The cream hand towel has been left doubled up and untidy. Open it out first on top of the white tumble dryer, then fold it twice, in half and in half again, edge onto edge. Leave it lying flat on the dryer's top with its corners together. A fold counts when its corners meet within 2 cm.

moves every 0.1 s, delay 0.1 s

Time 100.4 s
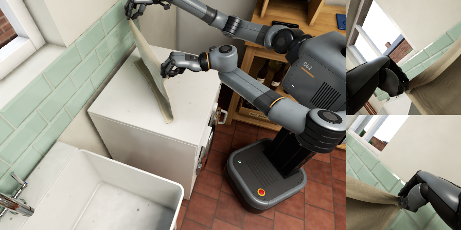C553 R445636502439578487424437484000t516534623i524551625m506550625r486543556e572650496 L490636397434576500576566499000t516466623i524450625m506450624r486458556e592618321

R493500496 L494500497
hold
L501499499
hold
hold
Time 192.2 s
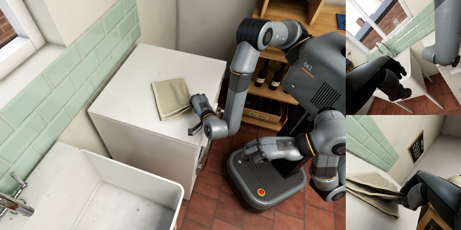C553 R520691408484576563481435574000t517536624i524553625m506550626r486543556e563598400 L562656323474597502596526491038t517481624i526426625m506426625r487460567e637696314

R497492499
R498495499
hold
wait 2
R502503500
R503507499
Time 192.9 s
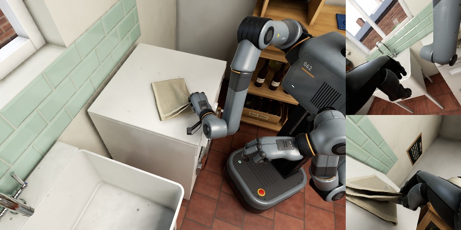C553 R519689408484575564482434572000t517536624i524553625m506550626r486543556e563598400 L562656323474597502596526491038t517481624i526426625m506426625r487460567e637696314

R504510499
R504510499
R504509499
R503509499
R503510499
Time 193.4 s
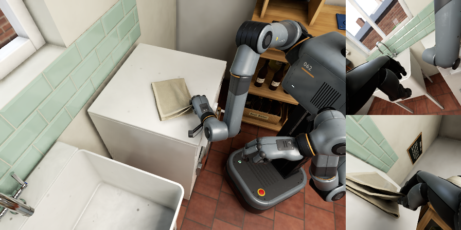C553 R521694407483575564482433572000t517536624i524553625m506550626r486543556e563601399 L562656323474597502596526491038t517481624i526426625m506426625r487460567e637696314

R502509499
R501505500500499500500
hold
hold
hold
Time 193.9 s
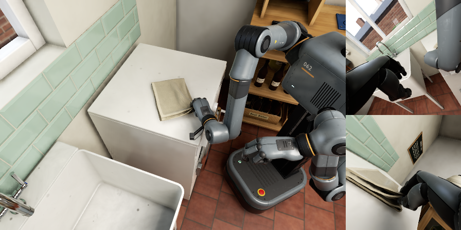C553 R522697407483575564481433572000t517536624i524553625m506550626r486543556e562604398 L562656323474597502596526491038t517481624i526426625m506426625r487460567e637696314

hold
Rt503530487i499483493m500484490
Rt502518493i499492497m500494495r500499503
Rt500502498i501505499m500509499r500498508
Rt499493500i501511499m500515500r500500507
Rt499492500i501511499m500514499r500500506
Rt499492501i501509499r500499504
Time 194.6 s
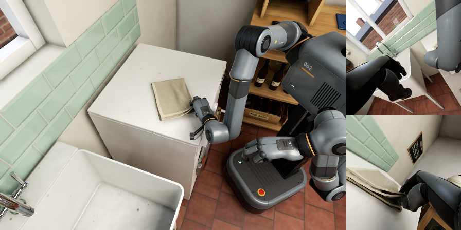C553 R522697407483575564481433572015t517532623i525562625m506563625r487542564e562604398 L562656323474597502596526491038t517481624i526426625m506426625r487460567e637696314

Rt500497500i500503500m500502499
Rm500499500
hold
Ri500499500
hold
R501500499497500499500
R501500498494500498500e501491504
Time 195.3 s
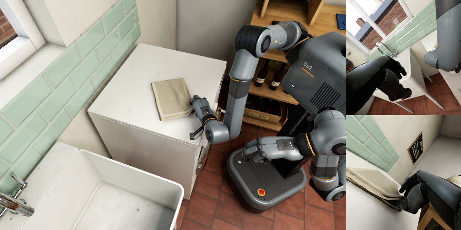C553 R522697407483575564481434572019t517529623i525565624m506565624r487540567e562604398 L562656323474597502596526491038t517481624i526426625m506426625r487460567e637696314

R501499498491500497500
R501498498490501497500
R501499498490501498500
R501499497491500498500
R502499496493500498500
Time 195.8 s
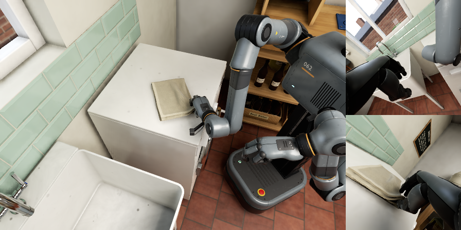C553 R522697405487585550479448583019t517529623i525565624m506565624r487540567e562597402 L562656323474597502596526491038t517481624i526426625m506426625r487460567e637696314

R502498494495500499500
R502497493496500499500
R503497492497500499500
R503498490497500499500
R503497487497500499500
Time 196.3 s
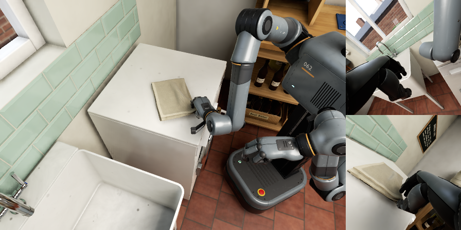C553 R524696401489590543477456587019t517529623i525565624m506565624r487540567e562594405 L562656323474597502596526491038t517481624i526426625m506426625r487460567e637696314

R504497486498500499500
R503495485498500499500
R501490485497500499500
R498485484497500499500
R496480484496500499500
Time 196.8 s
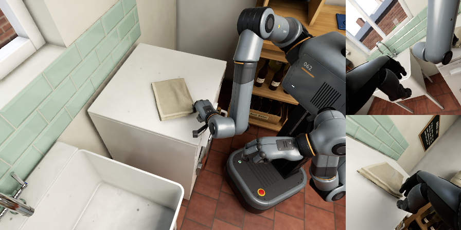C553 R525693393490592538476461589019t517529623i525565624m506565624r487540567e563593405 L562656323474597502596526491038t517481624i526426625m506426625r487460567e637696314

R495478485496500499500
R495482488497500500500
R496488491498500500500e504495499
R498494496
hold
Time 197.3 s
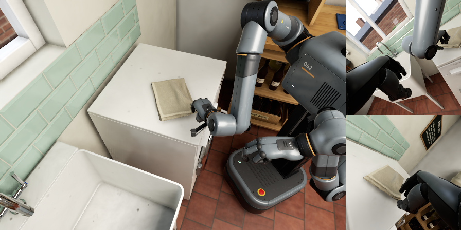C553 R522684386491594533476466591019t517529623i525565624m506565624r487540567e565589406 L562656323474597502596526491038t517481624i526426625m506426625r487460567e637696314

hold
R495501506498500499500t500498500i500502500m500503500
R489501514497499499500t500492500i501508500m500508500
R482501523495499498500t500487500i501513500m500513500
R476501530493498498500
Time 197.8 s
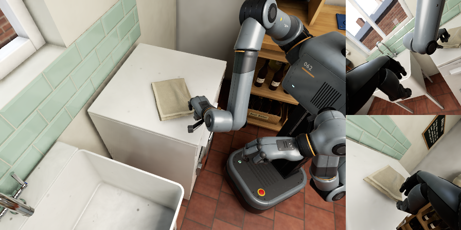C553 R519684390492595530475469592029t517524623i526570624m506570624r487540567e564587409 L562656323474597502596526491038t517481624i526426625m506426625r487460567e637696314

R473501534492498497500e488494540
R472502535491498497500e482502552
R472503536491498497500e480510561
R472502535492498498500e484516562
R471502535492498498500e488521561
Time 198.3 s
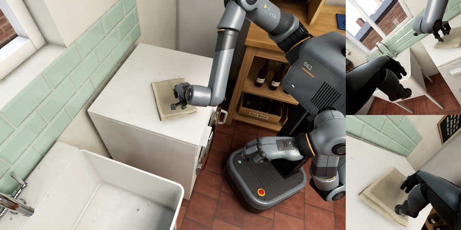C553 R504685408497599514470485594046t516516623i526578624m506578624r487540567e556587433 L562656323474597502596526491038t517481624i526426625m506426625r487460567e637696314

R472502535491498498500e493524557
R475504532492498498500e498523548
R481506528493498498500e500521538
R493512518e500516524
R505518509e499513513
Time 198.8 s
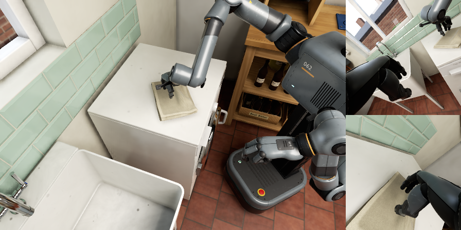C553 R492687425500600500467500594046t516515623i526578624m506578624r487540567e553599461 L562656323474597502596526491038t517481624i526426625m506426625r487460567e637696314

R511520504e499512510
R513519503
R513513503499500500500
R513507504
R513503504
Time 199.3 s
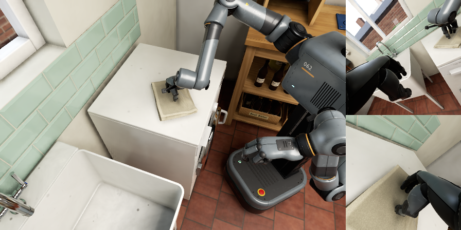C553 R497696428500600500467500594046t516515623i526578624m506578624r487540567e553604467 L562656323474597502596526491038t517481624i526426625m506426625r487460567e637696314

R513502504
R513501504
R513500504e504503510
R513499504e504505512
R513500505e504504510
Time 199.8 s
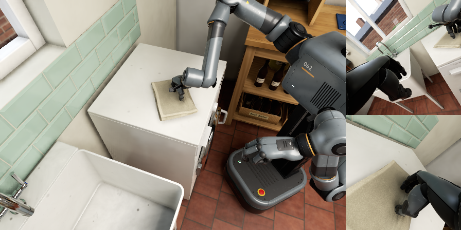C553 R505697430500600500467500594046t517515623i526578624m506578624r487540567e556605473 L562656323474597502596526491038t517481624i526426625m506426625r487460567e637696314

R513500505e505502509
R513499504
R512496503
R512494504
R511491504
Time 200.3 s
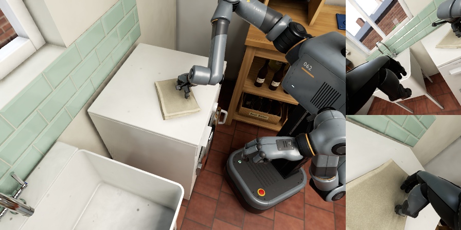C553 R512696432500600500467500594046t517515623i526578624m506578624r487540567e558606477 L562656323474597502596526491038t517481624i526426625m506426625r487460567e637696314

R509487503
R506480502
R503475501
R502476501
R501480500
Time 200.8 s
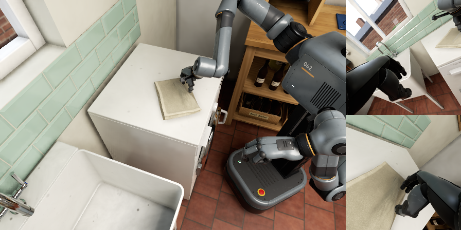C553 R515686433500600499467501594046t517515623i526578624m506578624r487540567e563604483 L562656323474597502596526491038t517481624i526426625m506426625r487460567e637696314

R501489500
hold
hold
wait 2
R499500500500497500500t500497500i500503500m500503500
R499501500500494500500t500492500i501508500m500508500
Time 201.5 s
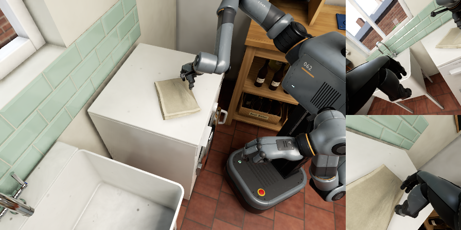C553 R515682433500600500466501594046t517515623i526578624m506578624r487540567e565603484 L562656323474597502596526491038t517481624i526426625m506426625r487460567e637696314

R499501501500490500500t500491500i501509500m500509500
R498501501500487500500
R498502501500484500500
R498503501500482500500
R497503501500482500500e511501512
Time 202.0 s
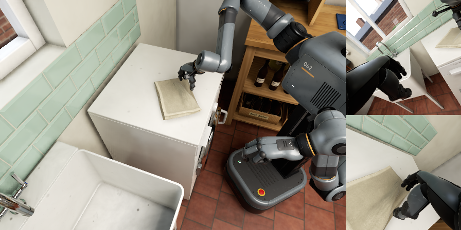C553 R514683434500600500448500585064t516506623i527587624m506587624r487540567e567604488 L562656323474597502596526491038t517481624i526426625m506426625r487460567e637696314

R497502500500482499500
R497502500499482500500
R497503501499482500500
R497502501500482500500
R497502501500481500500
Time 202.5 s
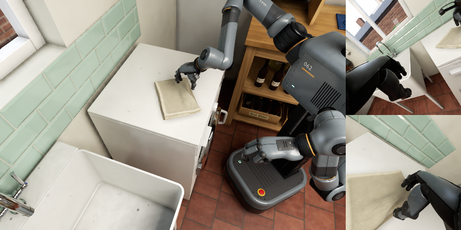C553 R512684434501600500420501560065t516506623i527588624m506588624r487540567e575607496 L562656323474597502596526491038t517481624i526426625m506426625r487460567e637696314

R498502500499482500500
R498502500499482500500
R497502501500482500500
R497503501500482499500
R497502501499482499500
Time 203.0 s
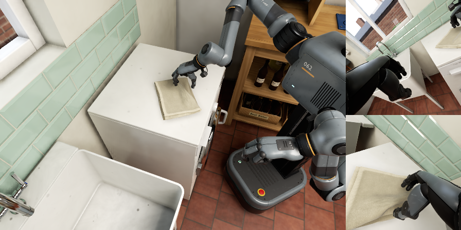C553 R511686435501600500404501528065t516506623i527588624m506588624r487540567e582610501 L562656323474597502596526491038t517481624i526426625m506426625r487460567e637696314

R497502501499482500500
R497503500499482500500
R498503500500482500500
R498502500500482500500
R498502501499483500500
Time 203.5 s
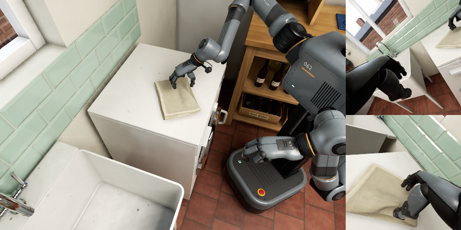C553 R509687435501600501400501494065t516506623i527588624m506588624r487540567e588612505 L562656323474597502596526491038t517481624i526426625m506426625r487460567e637696314

R498503501499486500500
R498506500500490500500
R498513500
R498519500
R499519499
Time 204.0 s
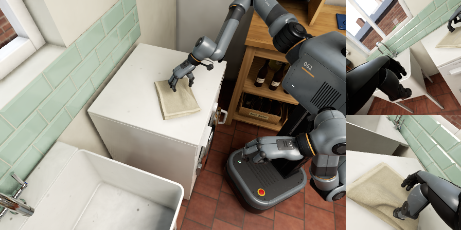C553 R508690435501600501403501475065t516506623i527588624m506588624r487540567e589612505 L562656323474597502596526491038t517481624i526426625m506426625r487460567e637696314

R500516499
R500513500
R500511500
R500506500
hold
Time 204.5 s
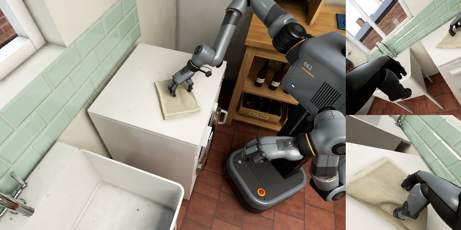C553 R508699435501600501403501475065t516506623i527588624m506588624r487540567e584612503 L562656323474597502596526491038t517481624i526426625m506426625r487460567e637696314

hold
hold
R500503500499500501500
R500504500499500502500
R500503500
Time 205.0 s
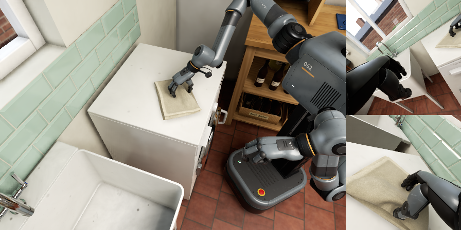C553 R508700435500600500403500475065t516506623i527588624m506588624r487540567e584612503 L562656323474597502596526491038t517481624i526426625m506426625r487460567e637696314

R500502500m500500501
hold
Ri500500501
Rt501498500i500502500m500502500
R501501500t501492500i501507500m500509500
R502501501t501491501i501509500m500510500
R503501501t500492500i501508500m500509500
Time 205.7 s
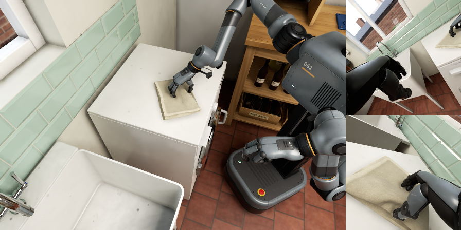C553 R508700435499600500403499475073t517501623i528591625m506591625r487540567e585612503 L562656323474597502596526491038t517481624i526426625m506426625r487460567e637696314

R503501501t500499500i500505500m500506500
R502501500m500502500
R501501500t500510502i500495501m500494500r500500498
Rt500518502i499490501m500489500r500500497
Rt500521501i499488501m500487500r500500497
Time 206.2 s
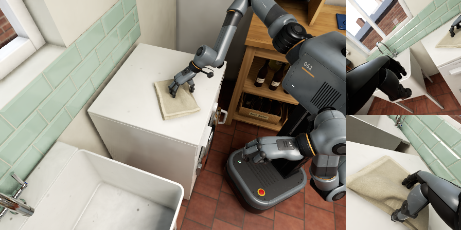C553 R509700435499600500403499475076t517502625i528595626m506595625r487540566e586612504 L562656323474597502596526491038t517481624i526426625m506426625r487460567e637696314

Rm500491499r500500497
Rt500505499i500495500r500500497
R501502500t500498499i500497499r500500497
Rt500503498i499490498m500490500r500500497
Rt500502498m500491500r500500497
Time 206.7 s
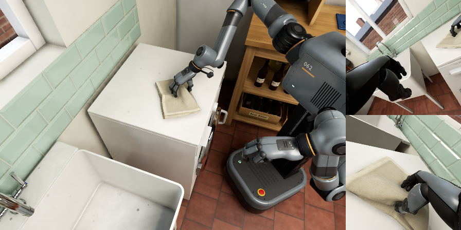C553 R509700435499600500403499475051t517517625i527585625m506585624r487540561e586612504 L562656323474597502596526491038t517481624i526426625m506426625r487460567e637696314

Rt500501499i499493499
Rt500501500i500496500m500496500r500501499
Rt499500500r500502500
Rr500501501
R501500500i500498500m500498500r500500503
Rt500499500r500499503
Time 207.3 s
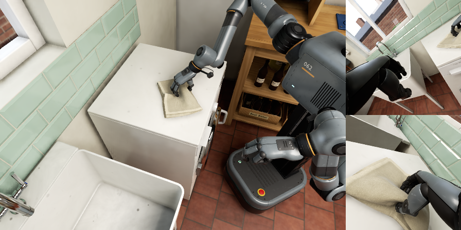C553 R509700435499600500403499475039t517520623i526576624m506575624r487542559e586612504 L562656323474597502596526491038t517481624i526426625m506426625r487460567e637696314

R500500500r500499503
R500500500r500500503
R500499500t500499500
Rr500500502
R500499500
hold
